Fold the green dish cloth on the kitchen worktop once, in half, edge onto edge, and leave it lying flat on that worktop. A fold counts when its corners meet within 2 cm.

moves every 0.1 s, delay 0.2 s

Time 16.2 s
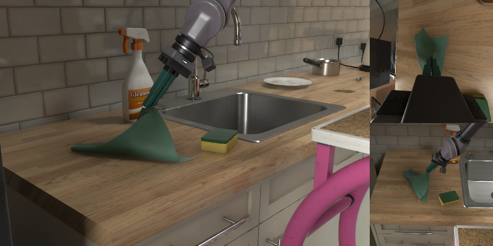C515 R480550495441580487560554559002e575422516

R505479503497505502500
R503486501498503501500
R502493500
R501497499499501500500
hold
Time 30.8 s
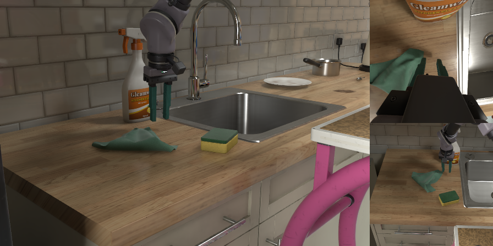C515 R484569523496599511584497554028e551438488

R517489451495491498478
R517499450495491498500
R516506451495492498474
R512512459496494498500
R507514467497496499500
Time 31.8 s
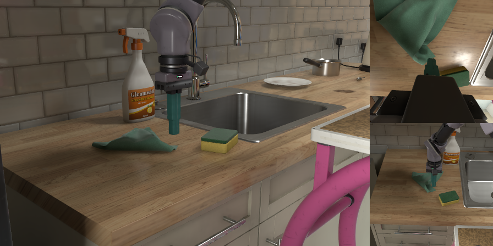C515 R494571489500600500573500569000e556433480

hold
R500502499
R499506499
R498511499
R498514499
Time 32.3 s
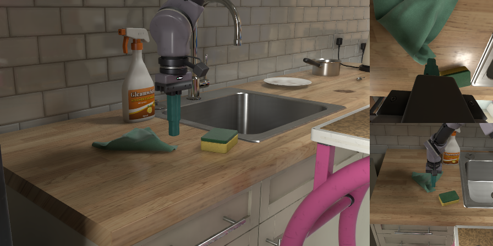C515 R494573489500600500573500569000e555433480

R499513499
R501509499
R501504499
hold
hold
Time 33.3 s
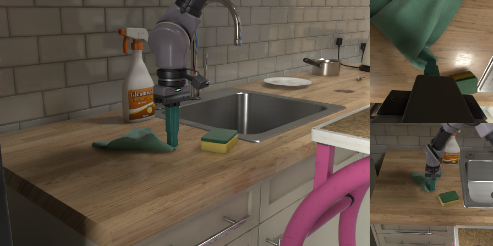C515 R493579489500600500573500569000e551437480

R501501499
R501502499
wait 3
R502502499500502500500
R503502499500504500500
R504502499500505500500
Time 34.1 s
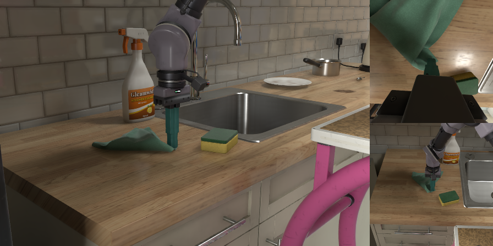C515 R493579489500600500573500568000e551438480

R505502498500506500500
R506502498500506500500
R505502498500506499500
R505502499500507499500
R505502498500507500500
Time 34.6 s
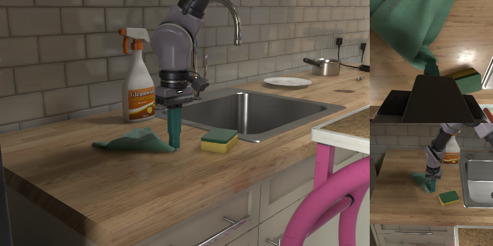C515 R495579488500600500580500561000e552437478

R505502498500507500500
R505502498500506500500
R505502498500506500500
R505502498500506500500
R505502498500507499500
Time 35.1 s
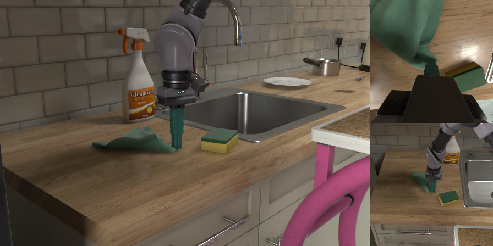C515 R496579487499600500586500551000e552437476

R505502498500507499500
R504502498500506500500
R504502498500506500500
R505502497500507500500
R505502497500507499500
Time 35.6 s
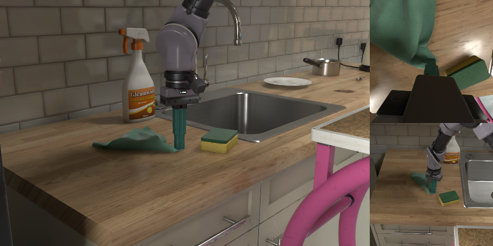C515 R497579487500600500591500541000e553436474

R505502497500506499500
R504502498500506500500
R504502497500507500500
R504502497500507500500
R504502497500506500500
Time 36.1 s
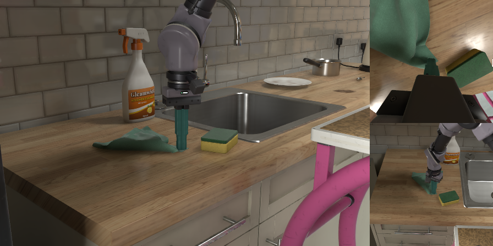C515 R499579486500600500595500530000e553436472

R505502497499506500500
R504502497499507499500
R504502498500507499500
R504502497500506500500
R504502497500506500500
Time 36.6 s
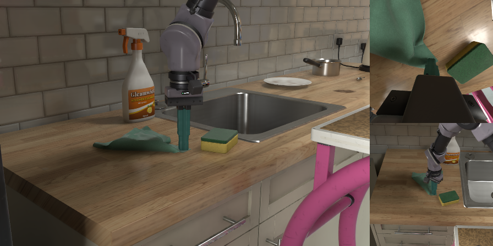C515 R500579485500600500598500518000e554436470

R504502497500507500500
R504502497500507499500
R504502497500506499500
R504502497500506500500
R504502496500507500500
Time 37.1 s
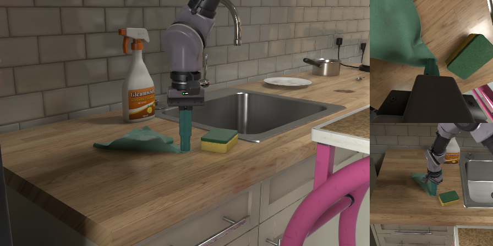C515 R501579484500600500600500508000e554436468

R504502497500507500500
R503502497500506500500
R503502496500506500500
R503502496500506499500
R503502496499507499500
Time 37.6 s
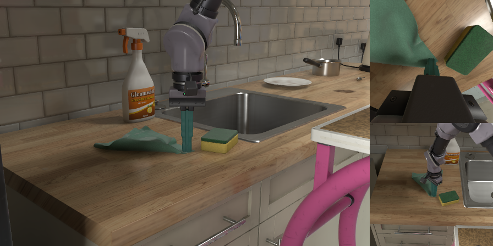C515 R502579482499600500600501497000e555436465

R503502497499507500500
R504502497500507500500
R504502496500506500500
R503502496500506500500
R503502497500506500500
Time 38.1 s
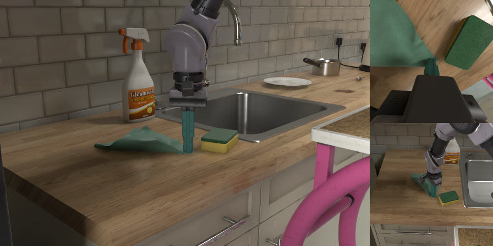C515 R503579481500600500599500486000e556436463

R503502497500505499500
R502502497500503499500
R502502498
hold
hold
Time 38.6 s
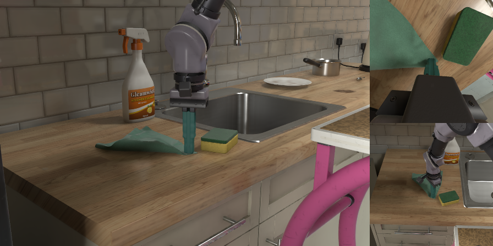C515 R503579480500600500598500479000e556436461

R501494500
R501487501500499500500
R500484502500493500500
R500486503500487500500
R499488504500483500500
R499489504500481500500
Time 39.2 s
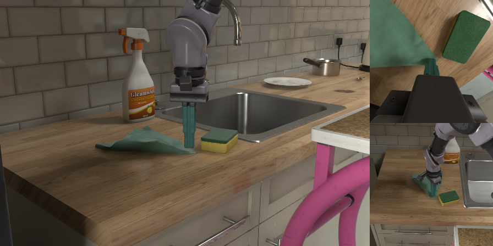C515 R503575481500600500599500485000e559433463

R498490505500480500500
R497490506500480500500
R497491506500481500500
R497492507500481500510
R498493507500480500506
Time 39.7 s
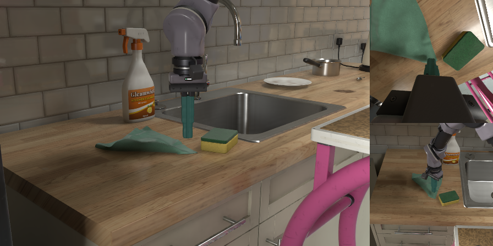C515 R502570483500600500598500519000e560430469

R497493507500480500508
R497494508500481500500
R497495508500481500511
R497496509500480500500
R496496508500480500513
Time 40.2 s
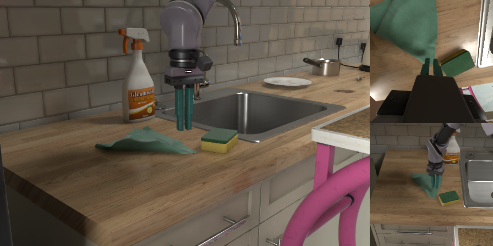C515 R500567487500600500586500552002e561428476

R496496509500481500500
R497496508500481500505
R497497509500480500500
R496498509500480500504
R496499509500481500500
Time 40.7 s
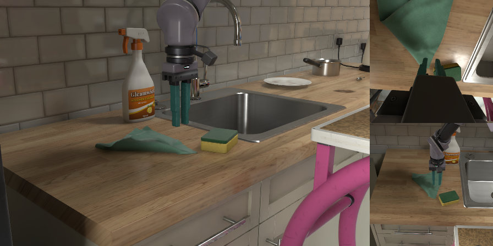C515 R498566492500600500563500578020e560428483

R497499509500481500504
R497499508500480500500
R497500508500480500500
R497500508500481500500
R497500507500481500500
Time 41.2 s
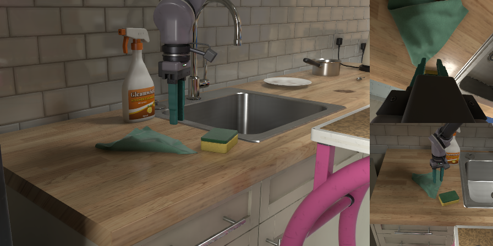C515 R495565497500600500531500595028e559429490

R497500507500481500500
R497501507500480500500
R497501506500480500500
R498502505500481501500
R498502505500481501500
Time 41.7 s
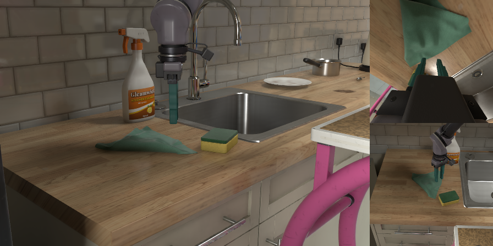C515 R494566500501600500497500600028e558431496

R499502505500480500500
R499502504500480500500
R499502502500480500500
R499502502500481500500
R500502501500483500500
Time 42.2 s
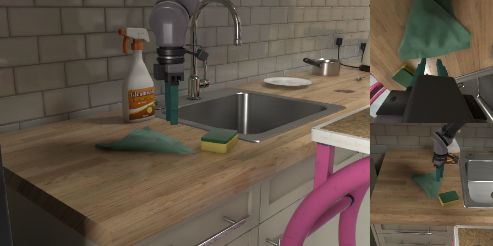C515 R492568503500600500463500593028e557432502

R501502501500487500500
R501501499500492500500
R501500499500496500500
R501499500
hold
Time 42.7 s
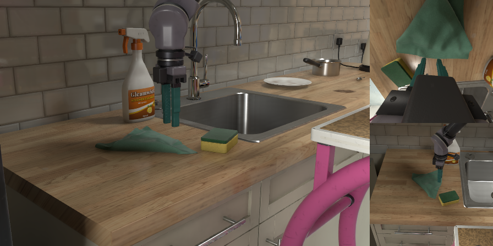C515 R492569503500600500442500582028e557433504

hold
R501502499
R500507499
R500514500
R500518500
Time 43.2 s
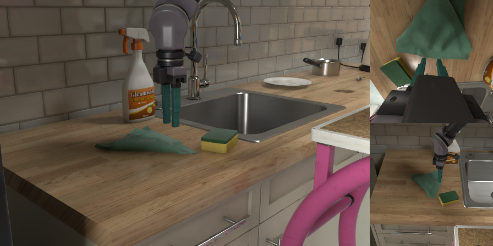C515 R492570503500600500442500581028e556434505

R501516500
R501511500
R501505500
hold
R500499499
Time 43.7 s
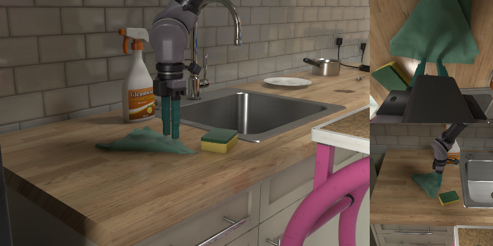C515 R492578504500600500442500581028e552438505

hold
hold
hold
hold
R501500499
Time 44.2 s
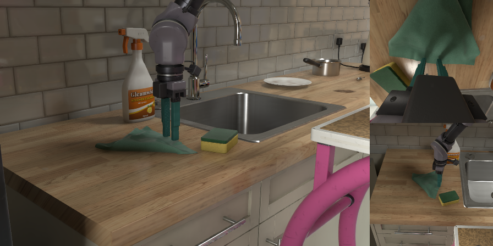C515 R492578504500600500442500581028e552438505

R501502499
R501502500
R501502500
R501501500
R501501499
hold
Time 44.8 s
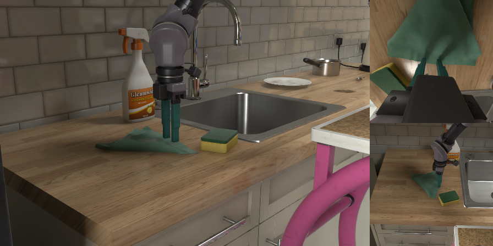C515 R492579504500600500442500581028e552439505

hold
R501501499500500500490
R501501499500500500490
R501501499500500500490
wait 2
R501501500500500500504
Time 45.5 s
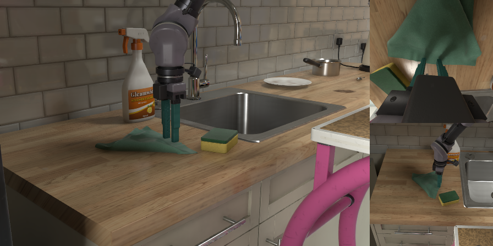C515 R492579504500600500442500581018e552439505

hold
hold
R501501499500500500490
R501501499500500500490
R501501499500500500490
hold
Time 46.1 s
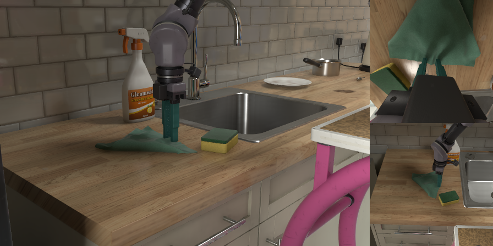C515 R492579504500600500442500581022e552439505

R501501500500500500503
hold
R501501499500500500495
hold
R501501499500500500495
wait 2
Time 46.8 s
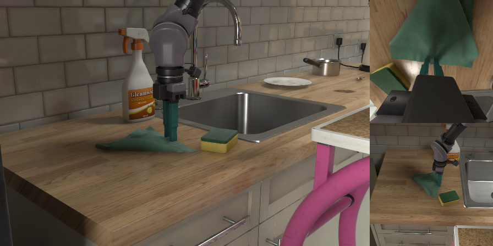C515 R492579504500600500442500581007e552439505

R501501500500500500503
R501501500500500500495
hold
hold
hold
hold
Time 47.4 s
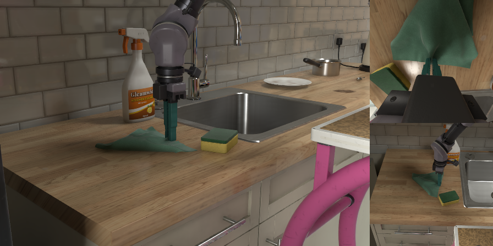C515 R492579504500600500442500581005e552439505

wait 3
R501500499501501500500
R501499499502502501500
R501496498503505502500
R501492497503508503500
R500490497504509503500
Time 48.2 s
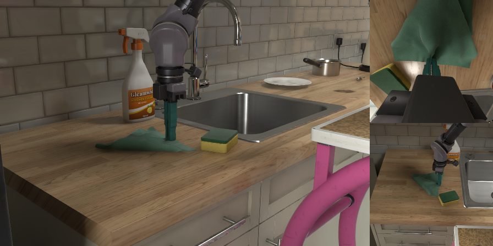C515 R492579504499600501443498582002e552438503

R500488497505510504500
R500488496506511503500
R501488496506511503500
R500488496506511502500
R500489497505511502500
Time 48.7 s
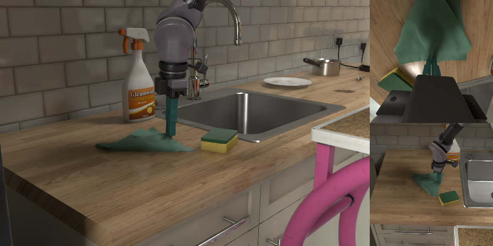C515 R491574502495599510459489591002e555434492

R500489496505512502500
R500489496505512502500
R500488495505512502500
R501489496504512501500
R501489495504512500500
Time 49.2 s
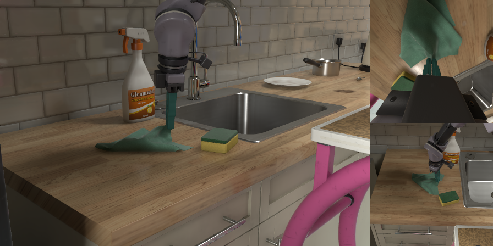C515 R491569500494598520479480596002e557431480

R501490494504512500500
R501490493503512500500
R501491493502512500500
R501491492502512500500
R502492492501513500500
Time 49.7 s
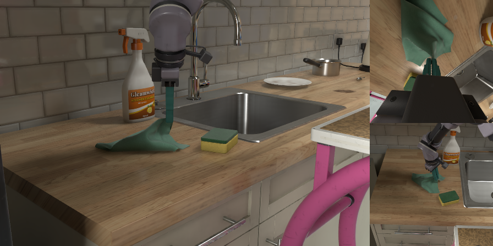C515 R491564497499596526500474597002e558431472

R502492491501513500500
R502493492500513500500
R502494491500512500500
R502495492499512500500
R502495491499512500500
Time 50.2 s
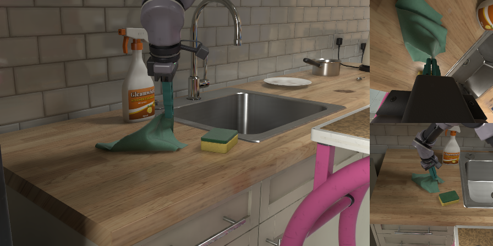C515 R492561493505596527521472594002e558432468

R503496491499513500500
R503497490499513501500
R502497490499512501500
R503496490498512500500
R504497489498512500500
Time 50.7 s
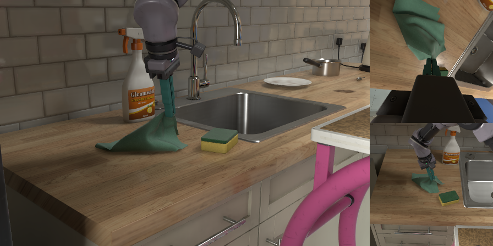C515 R492559489510597524541474587002e558433466

R505497487497512501500
R505497483497512501500
R508496477494509502500
R510496472491506502500
R511495474488504502500
